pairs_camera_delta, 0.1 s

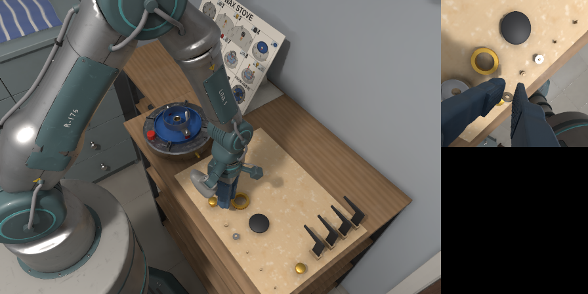R 10 144 915, -4 72 69, -44 61 -66, 16. Camera 893, -1 -62 -78

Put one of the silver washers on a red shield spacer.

position x=-6 y=-12 z=+2 rotation rx=+0.0 ry=+4.9 rz=+6.3 grip=-2
